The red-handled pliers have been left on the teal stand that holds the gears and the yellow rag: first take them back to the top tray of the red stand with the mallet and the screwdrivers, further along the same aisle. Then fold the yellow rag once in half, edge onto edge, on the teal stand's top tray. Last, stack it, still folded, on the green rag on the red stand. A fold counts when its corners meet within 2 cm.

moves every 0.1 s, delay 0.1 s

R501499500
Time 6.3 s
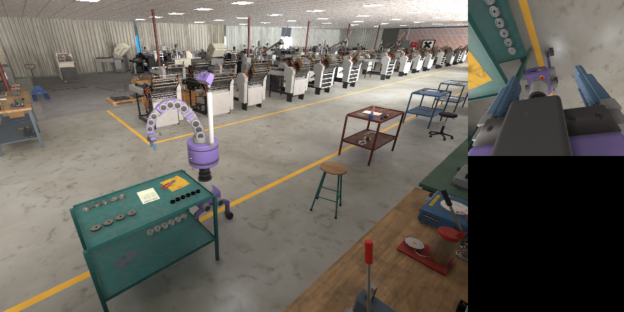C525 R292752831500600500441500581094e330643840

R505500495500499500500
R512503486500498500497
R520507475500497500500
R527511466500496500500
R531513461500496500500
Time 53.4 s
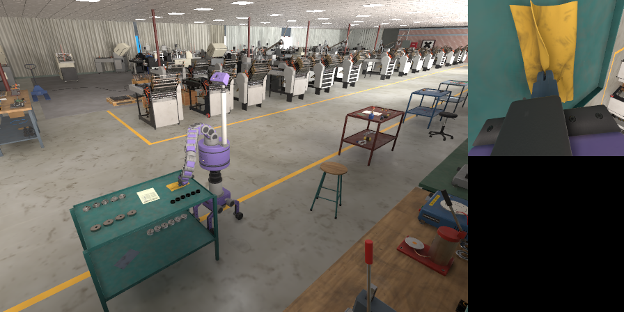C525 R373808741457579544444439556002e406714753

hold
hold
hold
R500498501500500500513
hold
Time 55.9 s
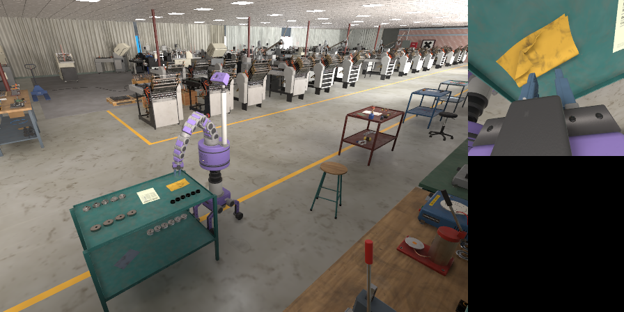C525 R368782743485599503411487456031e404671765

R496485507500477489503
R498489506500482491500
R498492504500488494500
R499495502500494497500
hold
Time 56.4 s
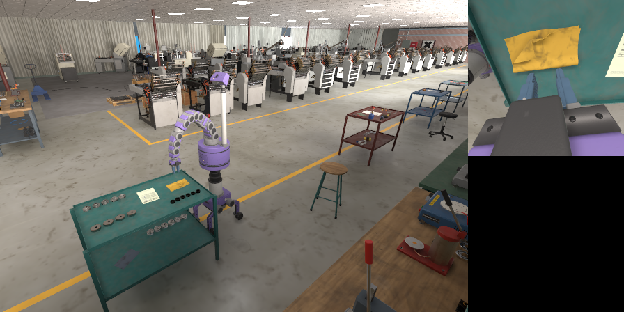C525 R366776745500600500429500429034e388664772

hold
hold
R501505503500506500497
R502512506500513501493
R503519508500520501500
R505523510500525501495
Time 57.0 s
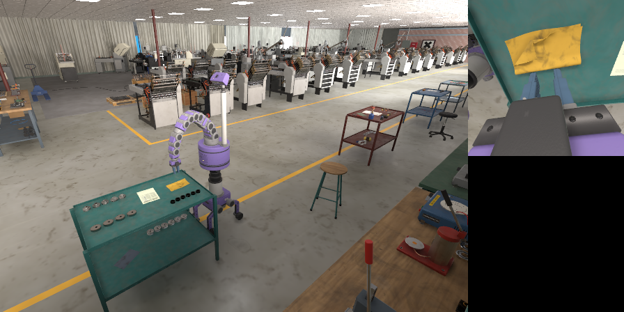C525 R367779746500600500424500435027e388665772

R506527512500528500500
R506528513500529500495
R505527511499528500500
R505526510499526501500
R503522507500519501500
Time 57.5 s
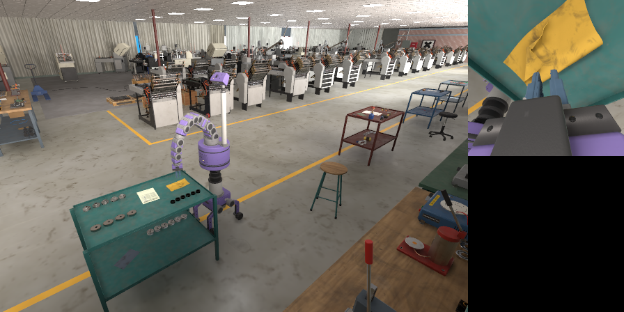C525 R370794751500600500402500480017e388676769

R502519505500512500500
R501519504
R501520503
R501518502
R500513501
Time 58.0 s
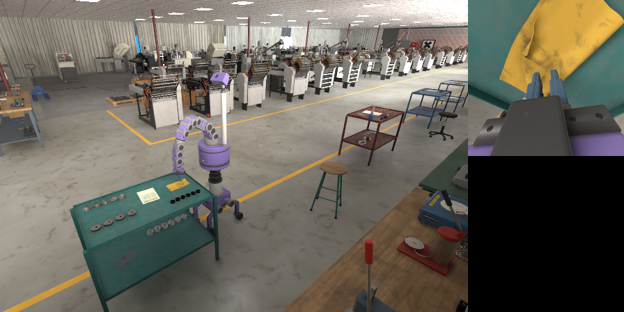C525 R371806753500600501400500501017e386686767

R500506501
R500501501500500500497
R501499501500500500508
hold
hold
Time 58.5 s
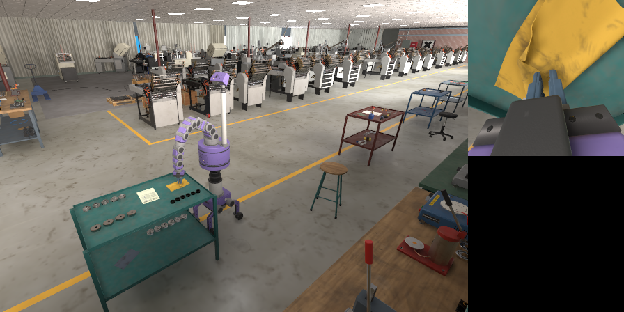C525 R371810753500600500400500500015e385690766

hold
hold
R500499502499500500500
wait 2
R500500501
hold
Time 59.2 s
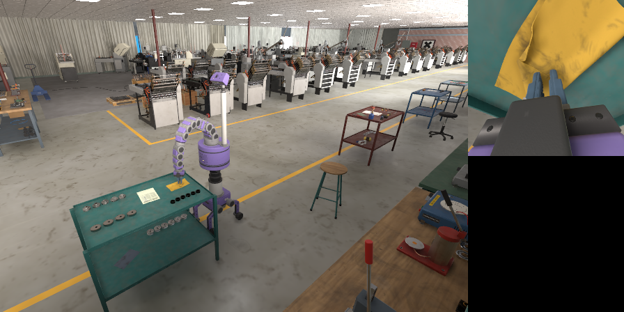C525 R371810754500600500400500500015e385690767

R500500501500500500493
R499499501500500500492
R498499501500500500494
R497500501
R497500501500500500495
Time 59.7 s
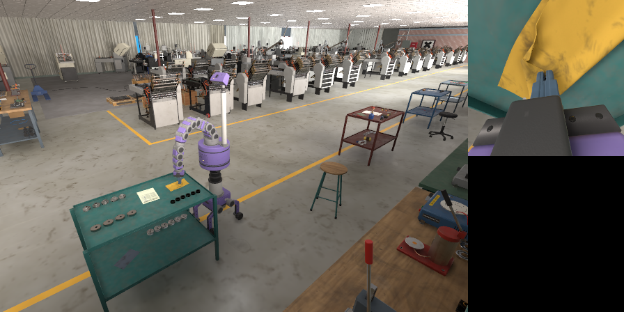C525 R370810753500600500400500500003e385690767

R497499502
hold
hold
hold
R504491501
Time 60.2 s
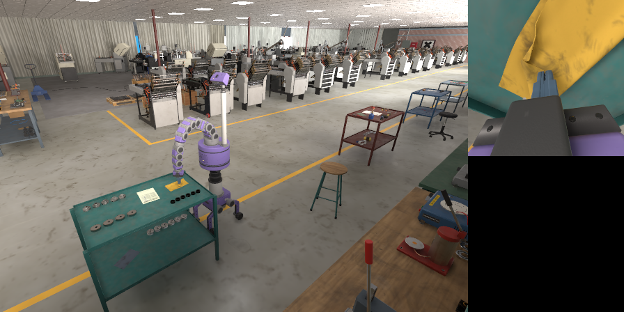C525 R369810754500600500400500500001e384690767

R508483501500501501500
R510481501499501506500
R510485501500500511500
R512489503500500515500
R513491502500500518500
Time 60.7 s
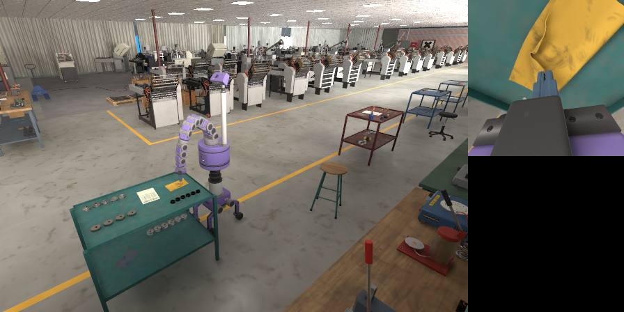C525 R374804754489599499401489501001e394684766

R513493502500500519500
R512495501500500520500
R510497500500500519500
R510499500499500517500
R510501501499500514500e558530513
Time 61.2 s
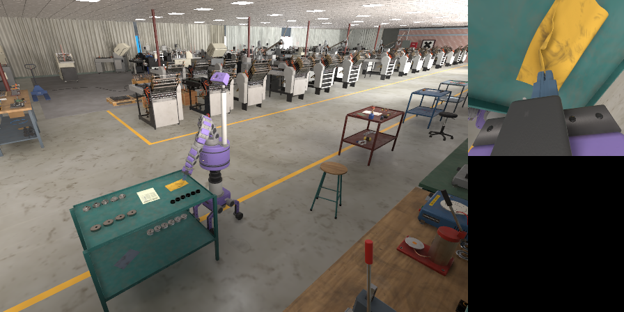C525 R382802754458591499409458501001e432691762

R509502502500500511500e542525513
R508502503500500510500e532521510
R508502503500500509500e524517505
R510503501500500509500e521515502
R511506500500501510500e519516500
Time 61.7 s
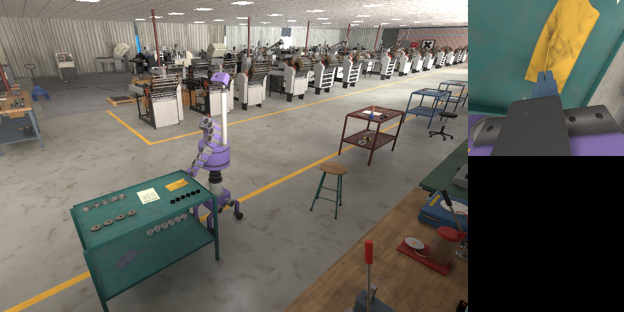C525 R386804755441581499419441501001e454703767

R512508500499500511500e519518498
R512508500499500509500
R510507500499500505500
R505504502500501503500
hold
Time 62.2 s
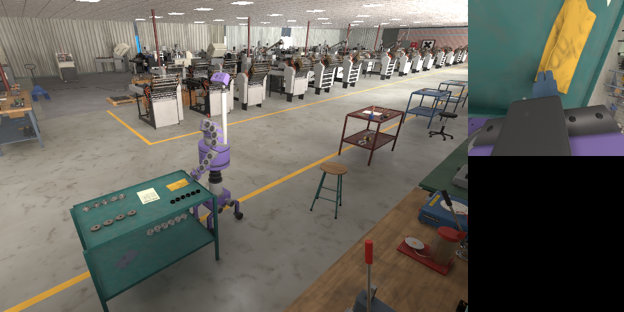C525 R392809754429571498429429502001e463711768

R500499501500500500500
hold
R500498501500500500514
hold
hold
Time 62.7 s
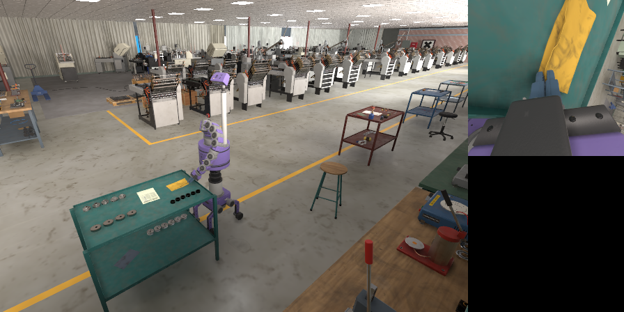C525 R392809754429570498430429502010e463712768

hold
R503498501
R510491501e510492496
R513484501500499498500e513482496
R509479500502496495500e505474495
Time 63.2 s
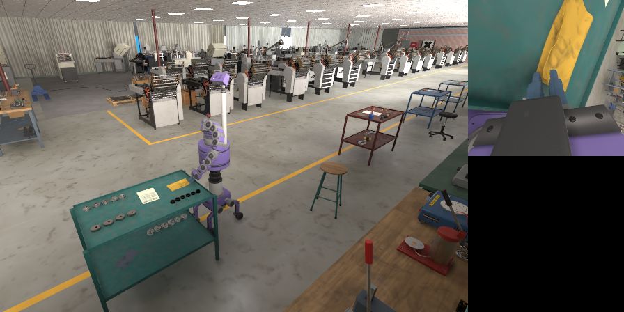C525 R395806754429571498429429502015e465710768

R499476498504492491506
R484475496506487485500
R475476496508483481505
R477480496507485483500
R482484498505488486500
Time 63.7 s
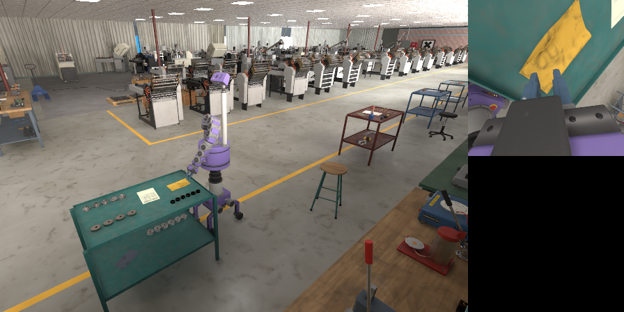C525 R389794751449586492417449479024e452690765

R485485497504489488500
R486486496504490489504
R488488497504491490500e435474510
R489488497503492491500e441481514
R490488496503492491500e444485518
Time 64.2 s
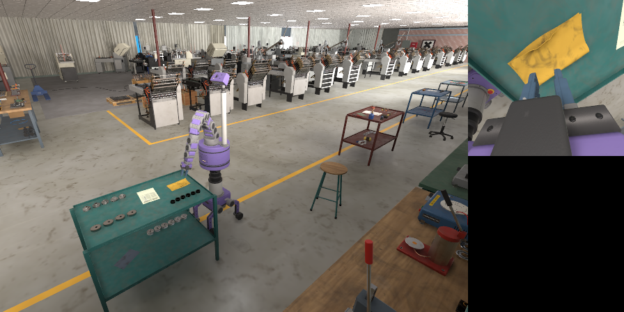C525 R380787749469595492414468459028e417671766

R489487496503491491500e447490521
R488487497503491492504e452494524
R488486496503491492500e457500524
R487486496503491491500e465501523
R487487497504491490500
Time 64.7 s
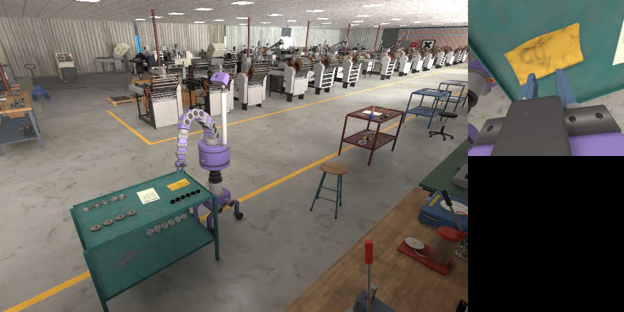C525 R373781747486599495418485445032e389666779

R487486497504491491500
R489488498503492493500
R493491499502494495500
hold
hold
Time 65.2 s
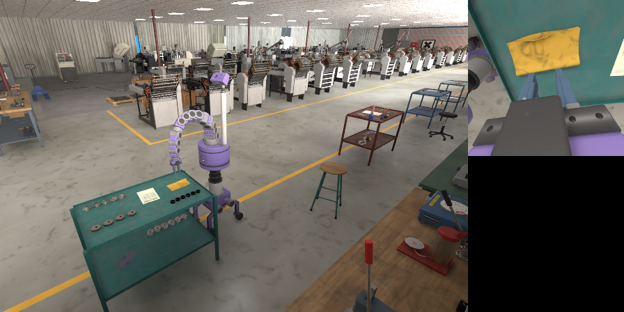C525 R368776747501600500425501434032e379668786

hold
hold
hold
R506507508
R513518515
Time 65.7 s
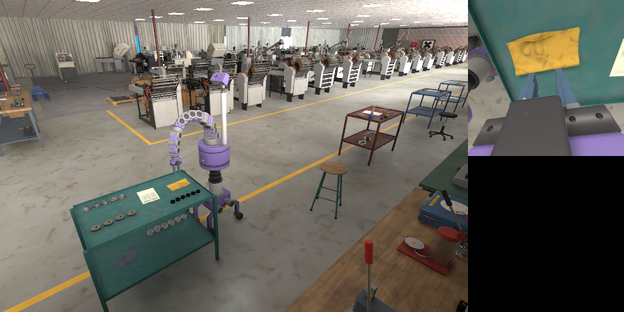C525 R368776746500600500425500434032e379668785

R520528522
R524534526500499500500
R526538529
R525539528
R519537522
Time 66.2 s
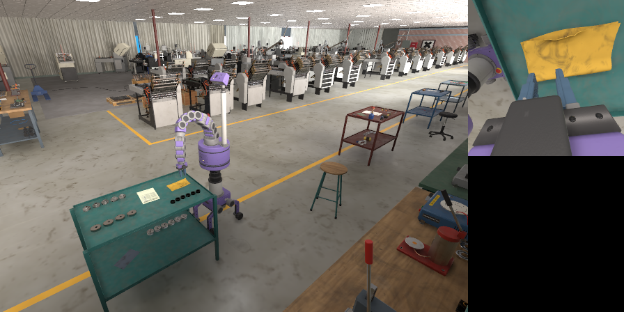C525 R379794758499600500426499433032e379675784

R512533515
R505527508
R502520504
R501509502500500500500
R501502502
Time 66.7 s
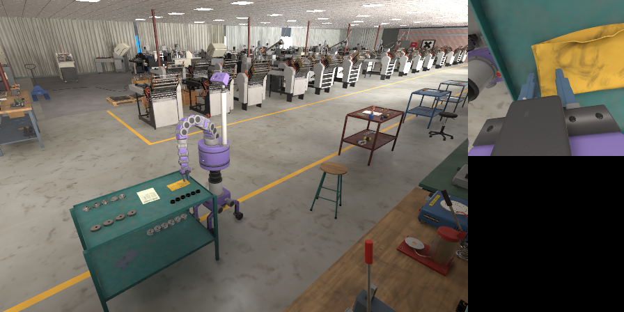C525 R383809762500600500426500433032e382687776

hold
hold
R500499501
R500500501
R500501501
R501501502
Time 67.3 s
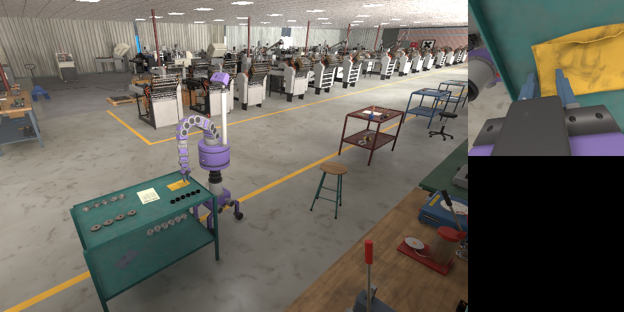C525 R384810762500600500426500433032e382688775

R501501502
R500501501
R500501501500501500467
R500500500
R499500500
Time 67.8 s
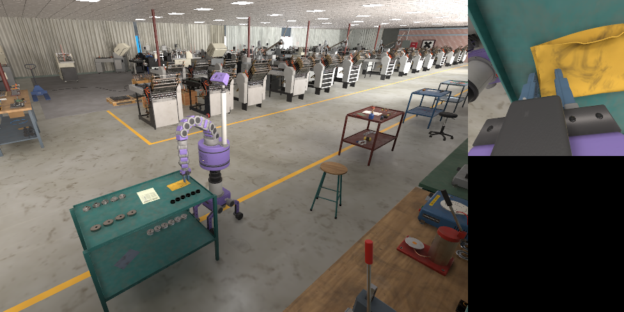C525 R384811763500600500425500434025e382689775

R499500500
R499500500
R499501500
R499501500
hold
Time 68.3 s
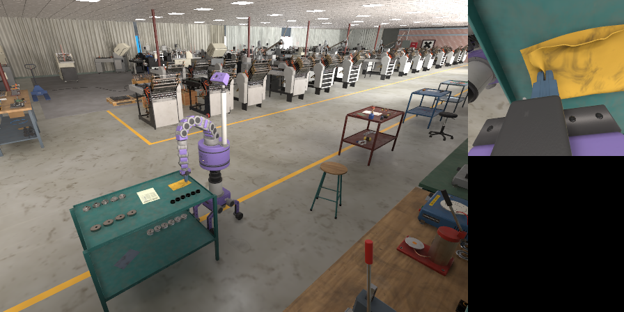C525 R383811762500600500425500434002e382689775

hold
R497491499
R495480497500499500500
R494474497
R494473495
R492472493
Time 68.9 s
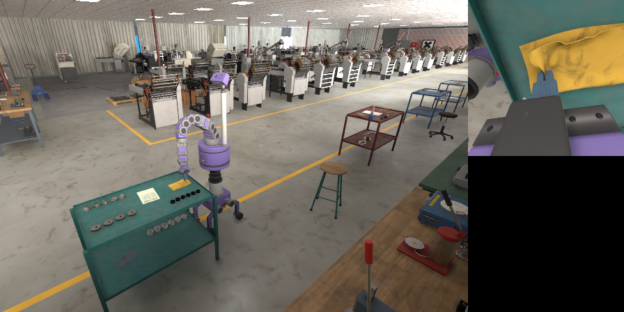C525 R381805761500600500426500433002e380684778

R491470493
R490468492
R488465490
R486465488500500500500
R484466486
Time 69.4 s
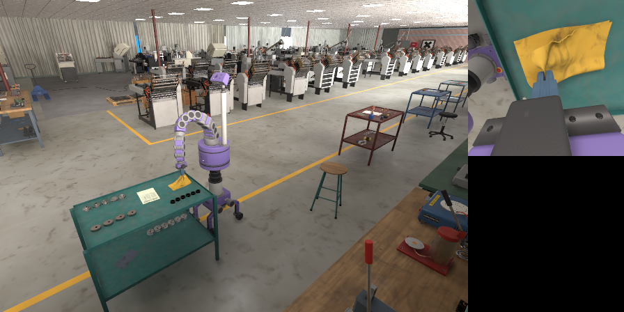C525 R376788756500600500426500433002e378673786

R483468485
R481469484
R481471483
R480470483500499501500
R482469485
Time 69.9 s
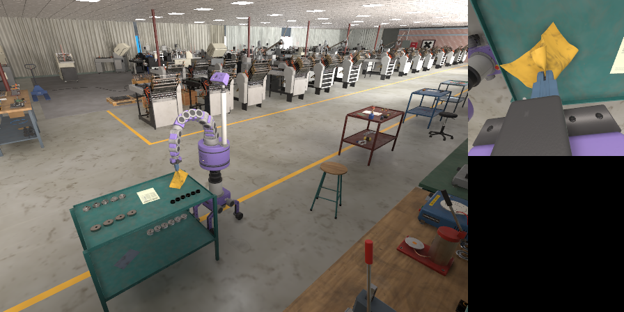C525 R367772748501600500425501433002e379665788

R484469487
R488474491
R494481495
R497489498
hold
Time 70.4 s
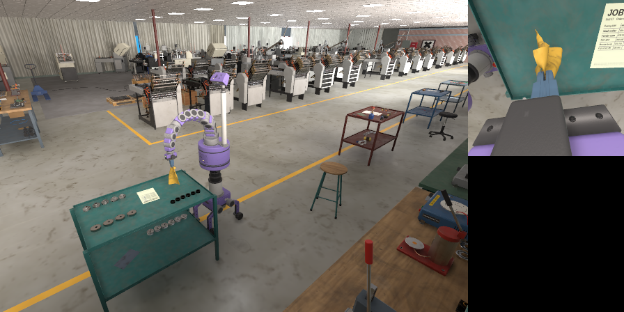C525 R360758741501600500426501433002e381660785

R500499501
hold
hold
hold
hold
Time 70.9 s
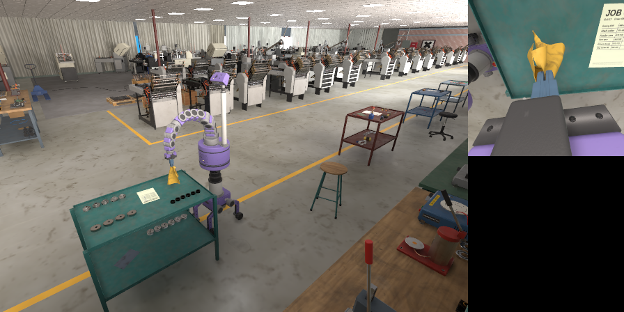C525 R360757741500600500426500433002e381659785

hold
B499500500
B494501502
B486502506
B476502509
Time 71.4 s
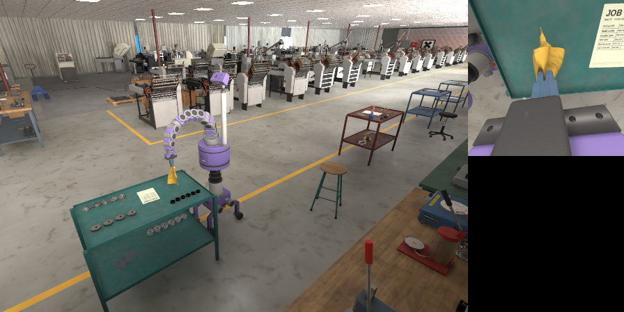C525 R360757741501600500426501433002e382659785

B467503512
B460504515
B453504517
B446504520
B440505522
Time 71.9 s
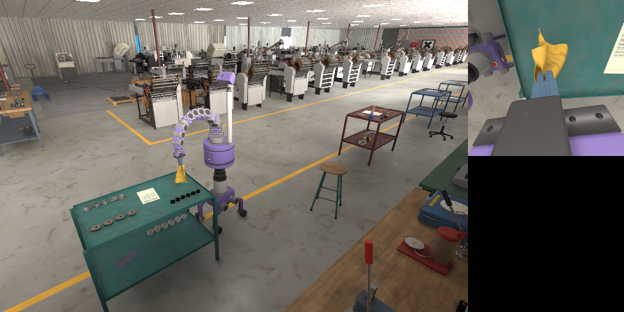C525 R381757749501600500429501429002e400659793

B436505523
B433505525
B431505526
R500498502499500500500 B429506526
B429506526
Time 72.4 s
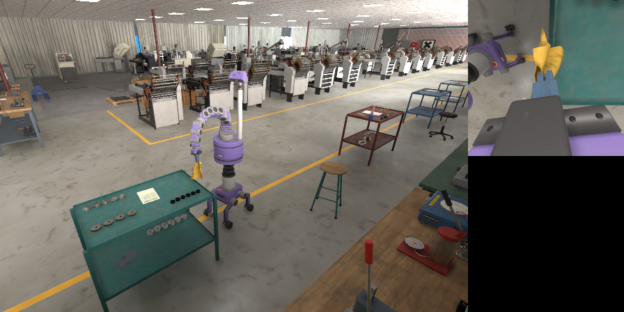C525 R418757765500600500436500423002e433659812

B430506526
R499499502 B432505525
B435505524
B440505523
B446505520
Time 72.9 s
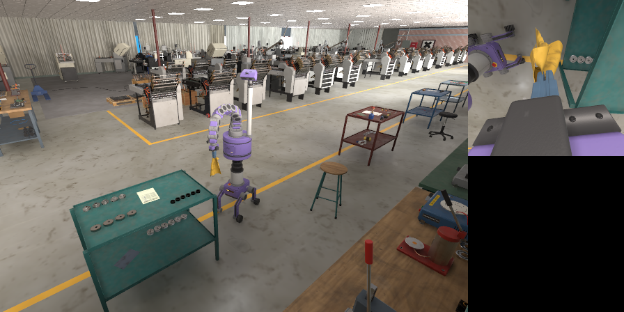C525 R456757787500600500443500418002e466659835

B452504518
B459503515
B467503512
B475502509
B483502507
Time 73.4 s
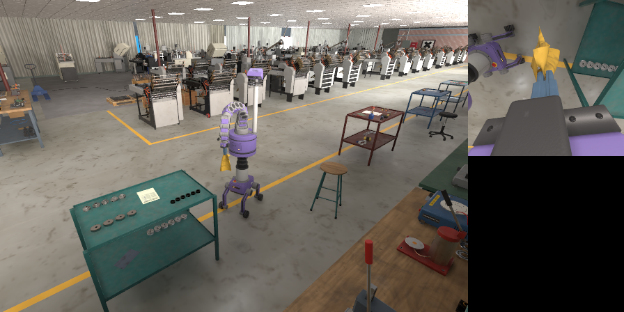C525 R480757803500600500449500414002e487659851

hold
B496501502
B491504503
B482507506
B474511510
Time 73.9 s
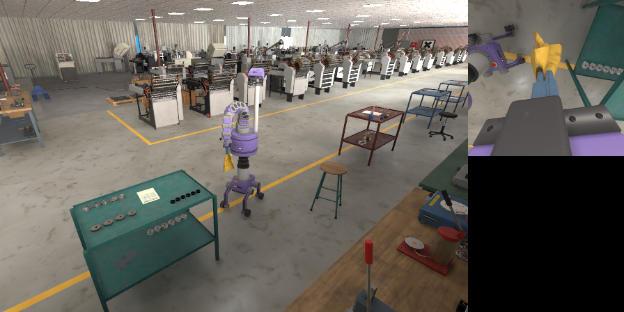C525 R485757807501600500450500413002e492659856

B467514513
B460517516
B453519518
B447521520
B442522522
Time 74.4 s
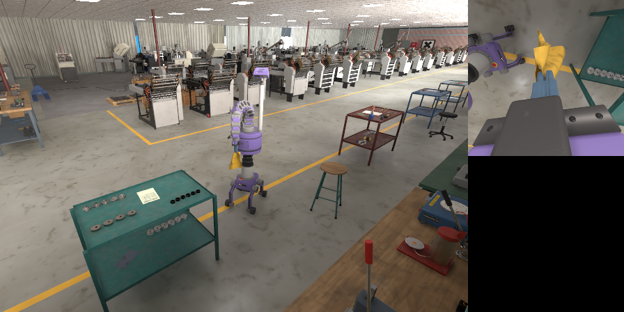C525 R509757818501600500455500411002e513659867

B439524523
B436525524
B434525525
B434526526
B435526526
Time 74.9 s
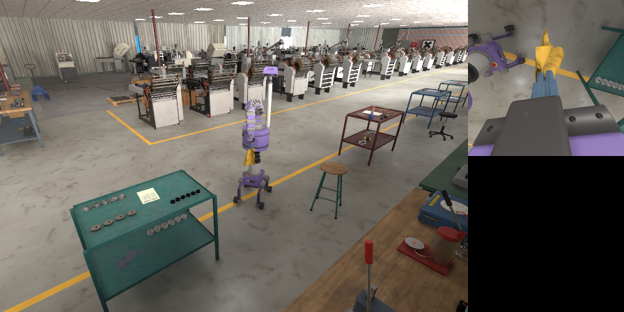C525 R547757840500600500463500407002e547659889

B436525525
B438524524
B442523522
B447521520
B452519518
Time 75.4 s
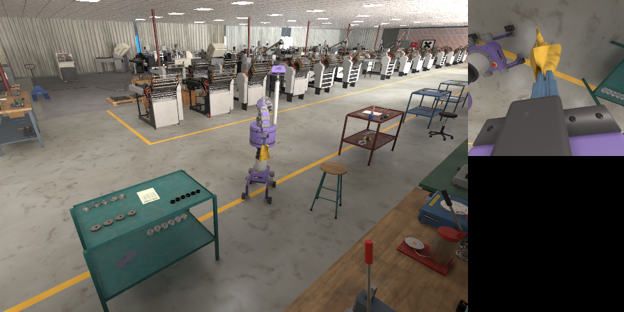C525 R585757865500600500471500404002e580659914

B458517516
B465514514
B473511511
B481508507
B489504504
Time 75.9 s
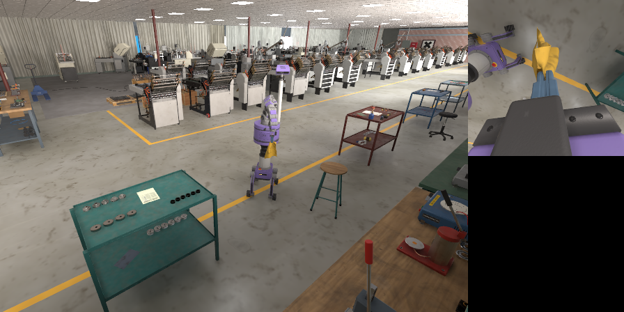C525 R607757883500600500477500403002e599659931

B495502502
B495504503
B490510505
B482516508
B475522511
